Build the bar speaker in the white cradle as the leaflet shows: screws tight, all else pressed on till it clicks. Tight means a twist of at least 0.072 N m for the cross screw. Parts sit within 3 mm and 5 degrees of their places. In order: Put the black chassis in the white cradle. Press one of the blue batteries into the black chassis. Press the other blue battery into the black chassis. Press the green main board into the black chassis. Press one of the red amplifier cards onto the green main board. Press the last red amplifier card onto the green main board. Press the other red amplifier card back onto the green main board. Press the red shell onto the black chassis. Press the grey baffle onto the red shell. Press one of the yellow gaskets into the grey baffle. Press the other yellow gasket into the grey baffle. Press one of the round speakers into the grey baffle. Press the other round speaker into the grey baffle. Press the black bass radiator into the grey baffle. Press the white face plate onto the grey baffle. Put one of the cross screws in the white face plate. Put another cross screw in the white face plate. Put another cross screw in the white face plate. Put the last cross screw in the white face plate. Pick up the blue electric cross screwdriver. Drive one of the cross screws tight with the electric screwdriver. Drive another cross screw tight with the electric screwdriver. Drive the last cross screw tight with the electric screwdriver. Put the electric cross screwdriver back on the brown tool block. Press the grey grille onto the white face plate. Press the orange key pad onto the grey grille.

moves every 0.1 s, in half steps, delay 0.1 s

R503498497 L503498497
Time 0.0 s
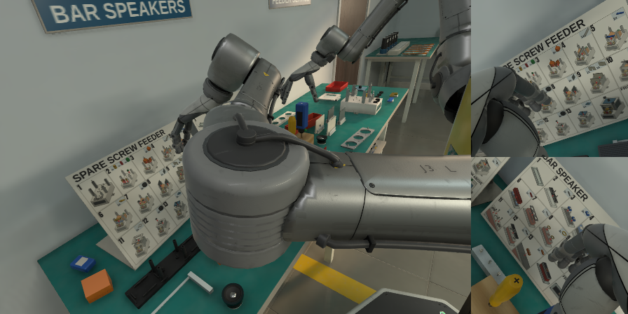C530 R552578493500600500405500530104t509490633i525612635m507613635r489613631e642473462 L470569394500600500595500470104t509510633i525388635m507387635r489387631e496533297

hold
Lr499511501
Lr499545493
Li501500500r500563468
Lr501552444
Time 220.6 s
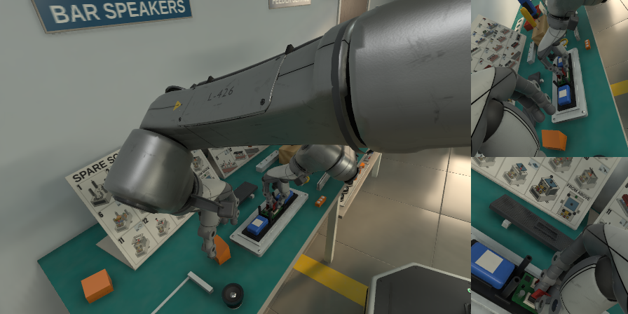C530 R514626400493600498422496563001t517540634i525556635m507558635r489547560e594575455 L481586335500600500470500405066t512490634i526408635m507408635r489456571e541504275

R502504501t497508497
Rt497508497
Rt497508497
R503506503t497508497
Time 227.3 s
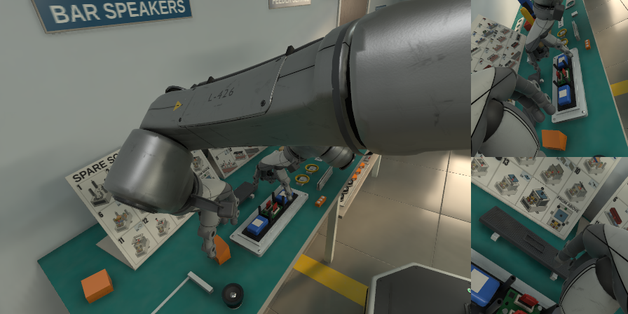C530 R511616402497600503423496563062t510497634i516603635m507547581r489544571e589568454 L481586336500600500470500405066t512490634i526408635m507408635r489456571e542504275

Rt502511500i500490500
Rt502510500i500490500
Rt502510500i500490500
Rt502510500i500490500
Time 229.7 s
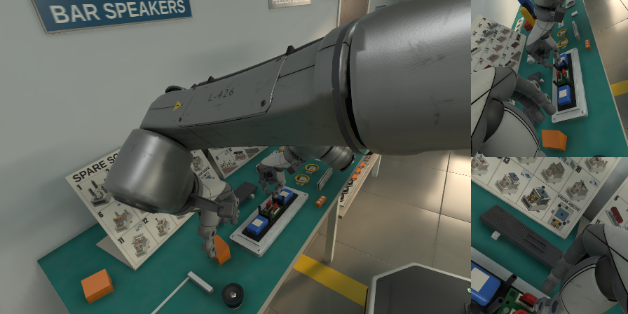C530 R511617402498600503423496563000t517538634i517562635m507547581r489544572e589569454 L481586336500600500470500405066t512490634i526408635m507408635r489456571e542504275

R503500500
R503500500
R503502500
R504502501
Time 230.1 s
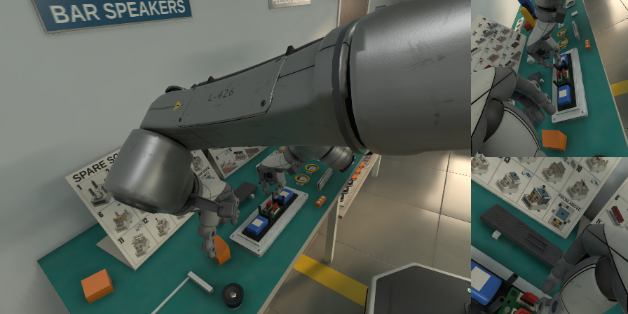C530 R511618402498600503423496563000t517538634i517562635m507547581r489544572e589569454 L481586336500600500470500405066t512490634i526408635m507408635r489456571e542504275

R504502501
hold
R503500500
R503502500
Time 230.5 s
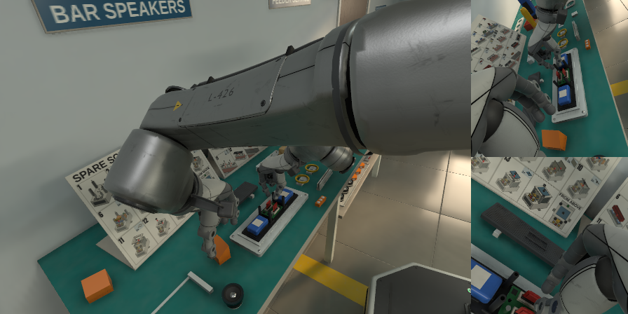C530 R512618402497600503423496563000t517538634i517562635m507547581r489544572e590569454 L481586336500600500470500405066t512490634i526408635m507408635r489456571e542504275

R503504500
R503504500
R503506500
R503508500
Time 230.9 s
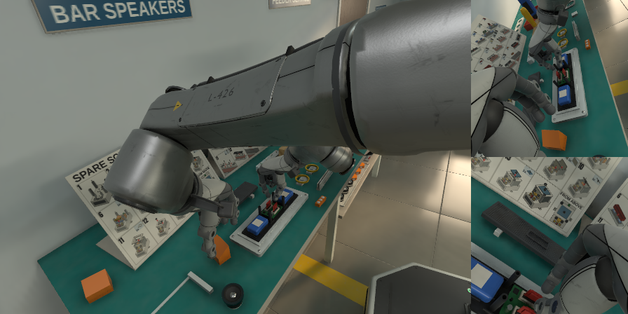C530 R512620402498600503423496563000t517538634i517562635m507547581r489544572e590570454 L481586336500600500470500405066t512490634i526408635m507408635r489456571e542504275

R504508501
R504508501
R503506500
R503504500
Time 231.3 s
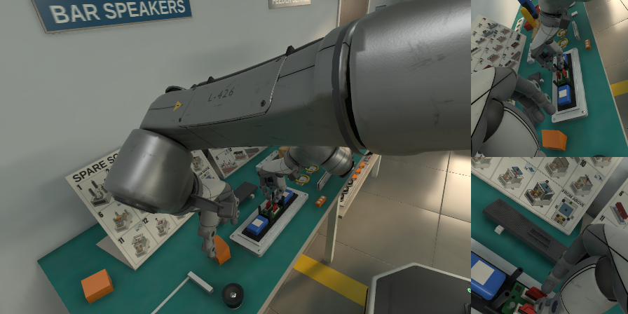C530 R512622402498600503423496563000t517538634i517562635m507547581r489544572e590571453 L481586336500600500470500405066t512490634i526408635m507408635r489456571e542504275

R503504500
hold
hold
hold
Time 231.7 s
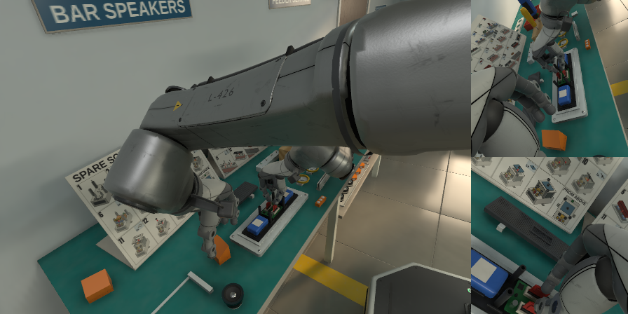C530 R512623402498600503423496563000t517538634i517562635m507547581r489544572e591572453 L481586336500600500470500405066t512490634i526408635m507408635r489456571e542504275

hold
hold
R503496500
hold
R503496500
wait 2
R500500503
R499502504
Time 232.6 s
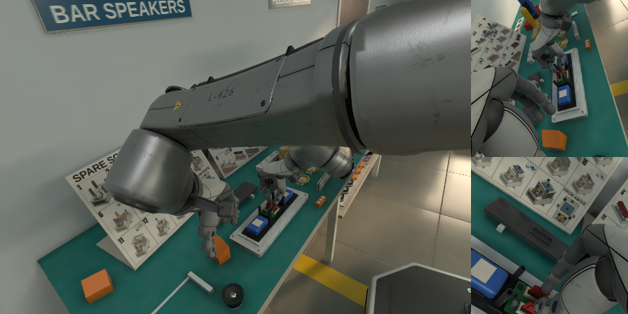C530 R512623402497600503423496563000t517538634i517562635m507547581r489544572e590571453 L481586336500600500470500405066t512490634i526408635m507408635r489456571e542504275

R500502503
R503504503
R504504501
R503506500
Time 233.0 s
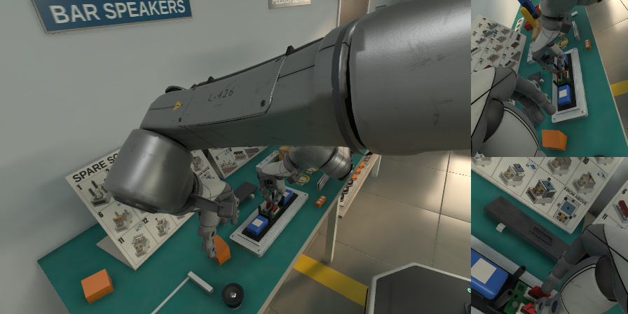C530 R511624402497600503423496563000t517539634i517562635m507547581r489544572e591572453 L481586336500600500470500405066t512490634i526408635m507408635r489456571e542504275

R503506500
R503508500t500499501
R503510500
R502514501
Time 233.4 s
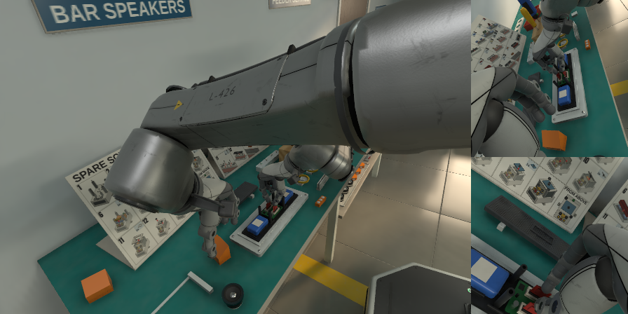C530 R512624402497600503423496563000t517539634i517563635m507547581r489544572e591572453 L481586336500600500470500405066t512490634i526408635m507408635r489456571e541504275

R502514501
Ri500501501
Rt500498501
Rt500498500
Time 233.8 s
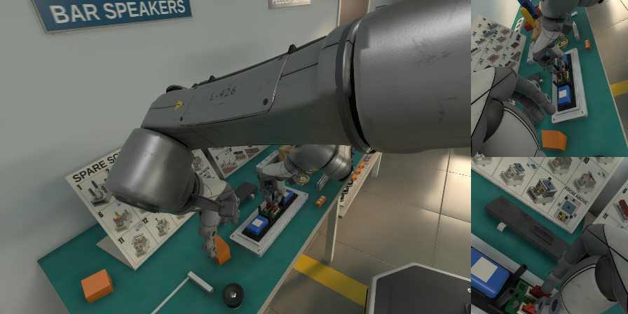C530 R511624402497600503423496563000t517539634i517563636m507547580r489544572e591572452 L481586336500600500470500405066t512490634i526408635m507408635r489456571e541504275

hold
hold
hold
Rt500498501
R504518501
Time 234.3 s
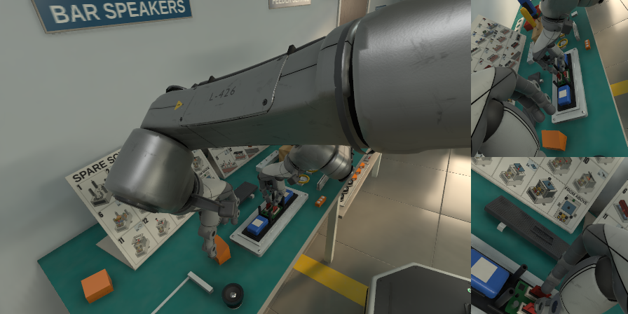C530 R511624402497600503423496563000t517538634i517563636m507547580r489544572e591572452 L481586336500600500470500405066t512490634i526408635m507408635r489456571e541504275

Rt499497501
R504520501i499502500
R503522500
R503524500
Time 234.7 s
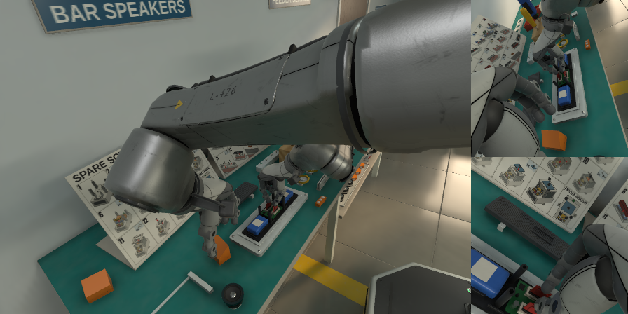C530 R511624402497600503423496563000t517539634i517563635m507547581r489544572e591572452 L481586335500600500470500405066t512490634i526408635m507408635r489456571e541504275

hold
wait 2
R503520503t499496501
R503516503
R503512503
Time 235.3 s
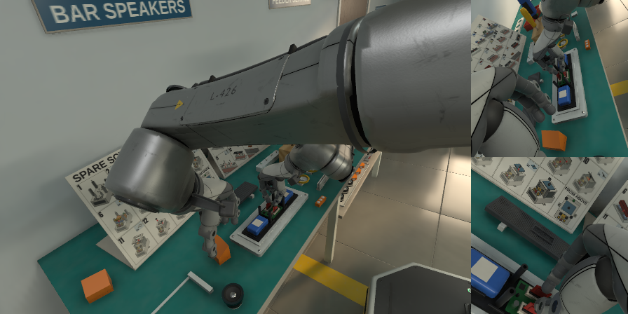C530 R511624402497600503423496563000t517538634i517563635m507547581r489544572e591572452 L481586335500600500470500405066t512490634i526408635m507408635r489456571e541505275

R502506501
R502500501
R503496503e497492500
R504492501
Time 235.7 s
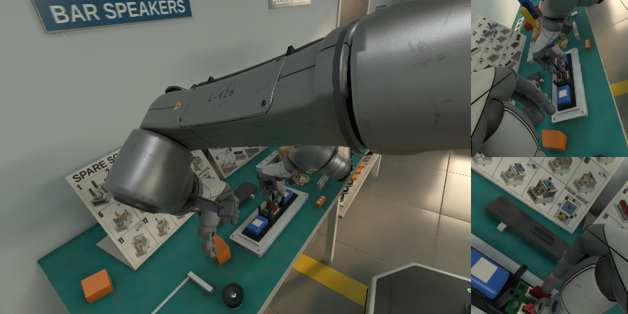C530 R511624402498600503423497563002t516537634i517563635m507547581r489544572e591572453 L481586336501600500470500405066t512490634i526408635m507408635r489456571e541504275

R504490501
R503492500t500502500i500499500
hold
hold
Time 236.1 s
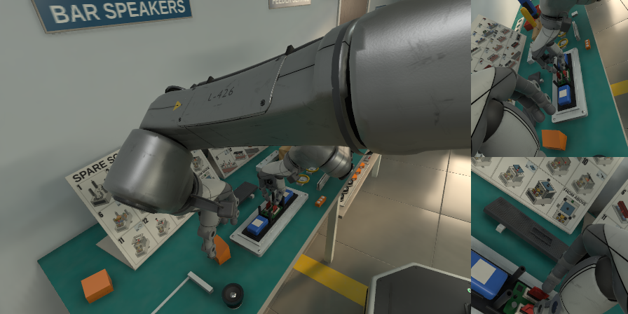C530 R511623402497600503423496563003t516536635i517564636m507547581r489544572e590571453 L481586335500600500470500405066t512490634i526408635m507408635r489456571e542504275

hold
Ri500501500
Rt499496500i499504500
Rt499494500i499506500
Rt499495499
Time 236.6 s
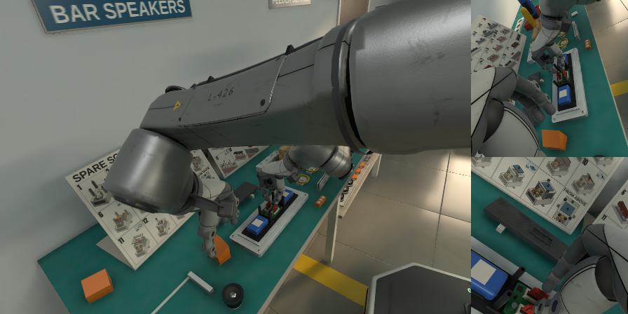C530 R511623402497600503423496563007t516534635i517566636m507547581r489544572e590571453 L481586336500600500470500405066t512490634i526408635m507408635r489456571e542504275

hold
hold
hold
Rt500497500i500504500
Rt499493500i500508500
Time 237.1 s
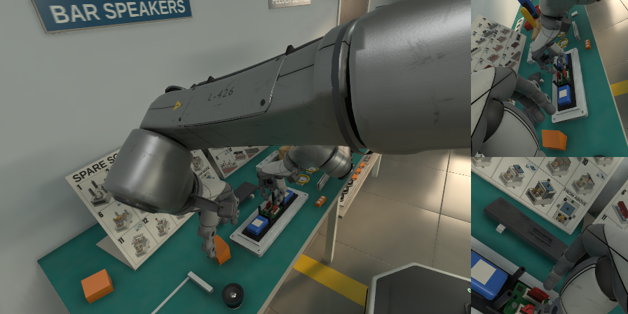C530 R511623402497600503423496563011t515531634i516569636m507547581r489544572e590571453 L481586336500600500470500405066t512490634i526408635m507408635r489456571e542504275

Rt499492500i500509500
hold
hold
hold
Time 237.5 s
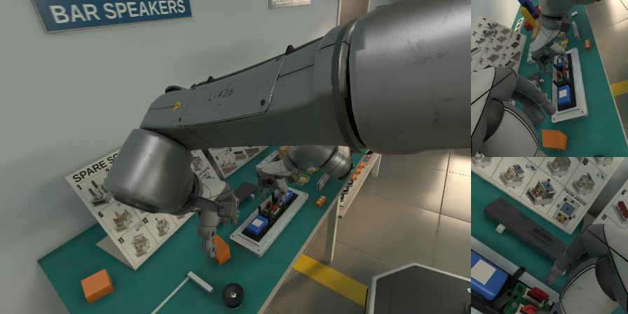C530 R511623402498600503423496563023t514523634i516578636m507547581r489544572e590571453 L481586336500600500470500405066t512490634i526408635m507408635r489456571e542504275

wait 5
R504502501
R504506501
R502510501
R502512501
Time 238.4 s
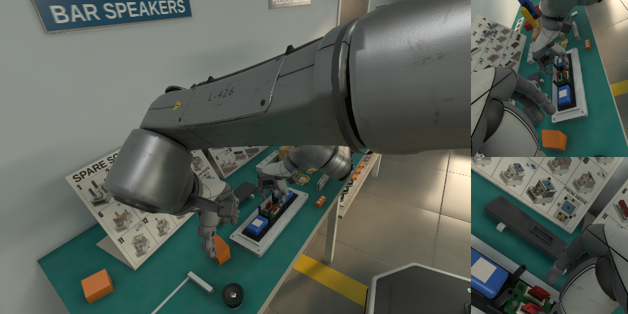C530 R511624402498600503423496563023t514523634i516578636m507547581r489544572e591572453 L481586336500600500470500405066t512490634i526408635m507408635r489456571e542504275

R503512503
R503510503
R503510500
R503508500
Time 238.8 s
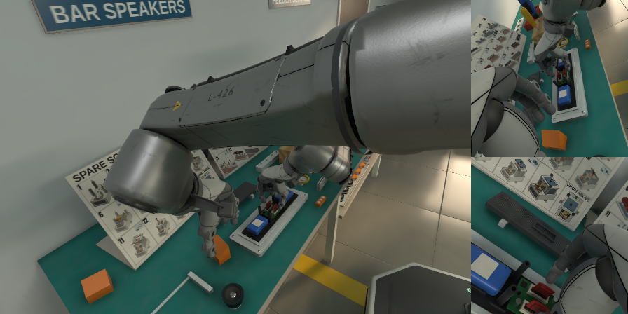C530 R511627402498600503423496563023t514523634i516578636m507547581r489544572e591573452 L481586336500600500470500405066t512490634i526408635m507408635r489456571e542504275

hold
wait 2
R503500500t501504500i500496500
Rt501505500i500494500
Ri500494500
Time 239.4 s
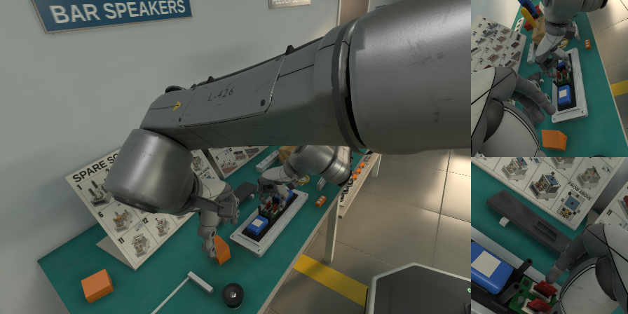C530 R511628402498600503423496563020t514525634i516576636m507547580r489544572e592574452 L481586336500600500470500405066t512490634i526408635m507408635r489456571e542504275

Rt501504501i500494500
R502498501
Rt500500499i500498500
Rt500504498i500495498m500500498r500500498
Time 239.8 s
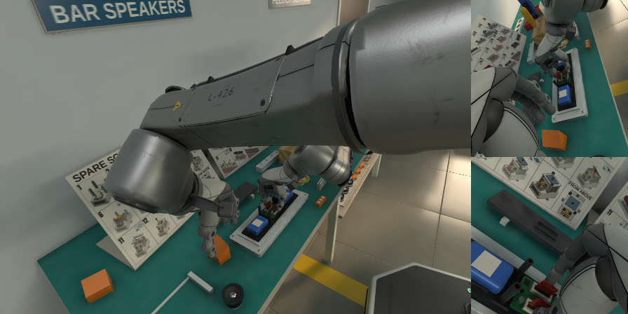C530 R511628402497600503423496563015t515528635i516572636m507547580r489544572e592574452 L481586336500600500470500405066t512490634i526408635m507408635r489456571e542504275

Rt501504499i500498499m500501500r500500499
Rt501505500i500498499r500500501
Rt501506500i500498500m500500501r500500501
Ri500497500
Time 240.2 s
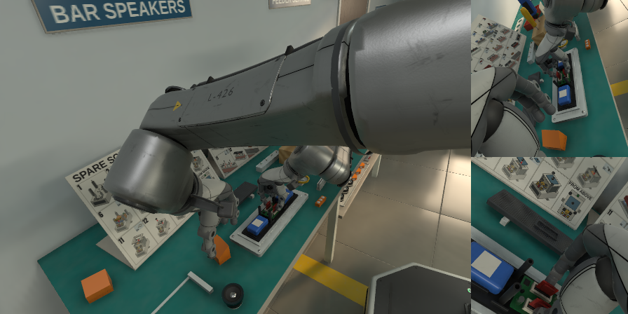C530 R511628402498600503423496563015t515529634i516572635m507548580r489543571e592574452 L481586336501600500470500405066t512490634i526408635m507408635r489456571e542504275

Rt501506500i500496500
hold
R503498500i500497499
R503496500
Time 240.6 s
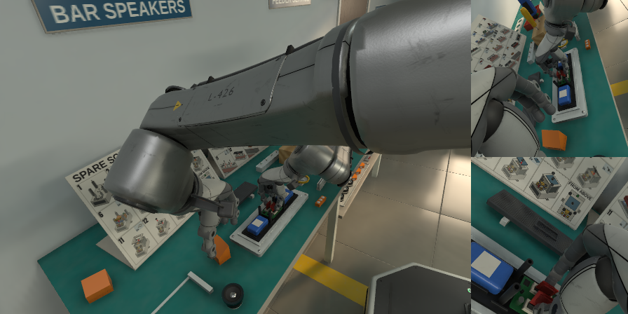C530 R511628402498600503423496563010t516533635i516571636m507547580r489544571e592574452 L481586336500600500470500405066t512490634i526408635m507408635r489456571e542504275

R503494500i500496499
hold
Rt500501499
hold
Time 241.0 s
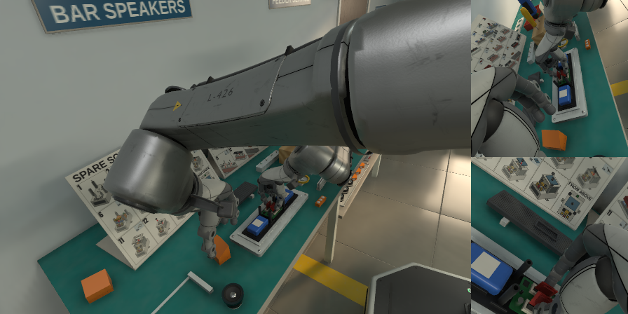C530 R511628402498600503423497563010t516533635i516570636m507547580r489544571e591573452 L481586336501600500470500405066t512490634i526408635m507408635r489456571e542504275

hold
Ri500496498
hold
Rt500501500
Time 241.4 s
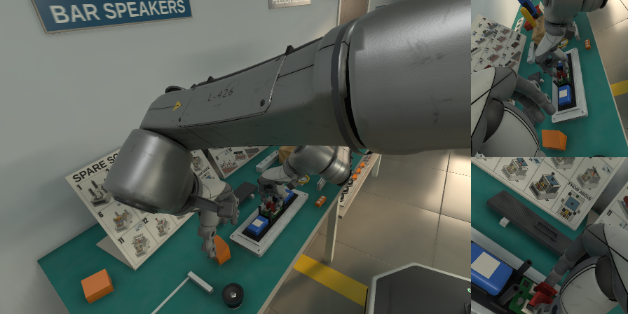C530 R511628402498600503423496563010t516532634i516570635m507547580r489544571e591573452 L481586336501600500470500405066t512490634i526408635m507408635r489456571e542504275

Ri500496499
hold
Ri500496500
R503500500t500497499i500501500
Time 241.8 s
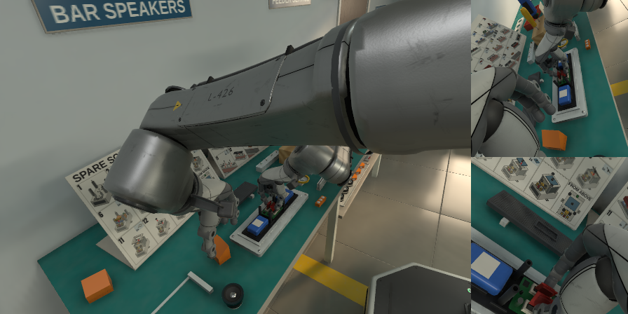C530 R511627402498600503423496563009t516533634i517567634m507547580r489544571e591573452 L481586336500600500470500405066t512490634i526408635m507408635r489456571e542504275

R502502501t500497500i500502501
Ri500502500
R504500501t500497500i500505500
Ri500505500
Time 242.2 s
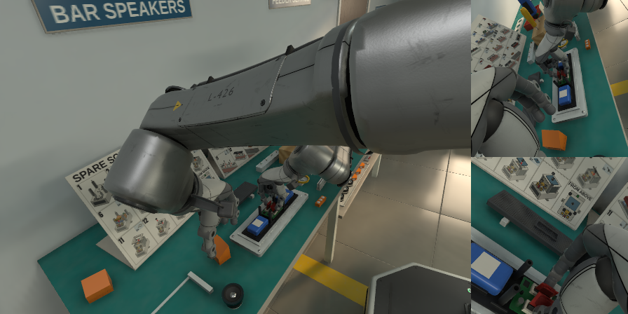C530 R511628402498600503423496563012t515530634i517570635m507547580r489544571e592574452 L481586336500600500470500405066t512490634i526408635m507408635r489456571e542504275

Rt500498500i500505500
Rt500498500
Rt499497500i499503500
Rt499496500
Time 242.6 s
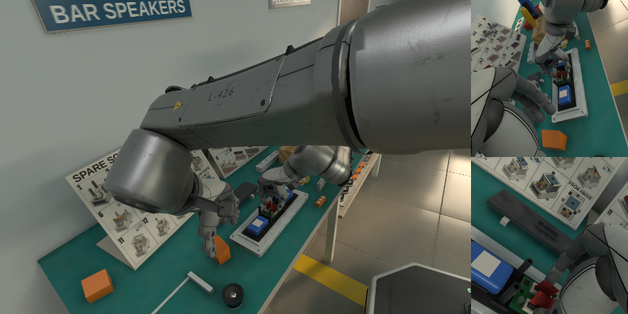C530 R511628402497600503423496563018t515527634i517575635m507547580r489544571e592574452 L481586336500600500470500405066t512490634i526408635m507408635r489456571e542504275

Ri500502500
hold
hold
hold
R502492501
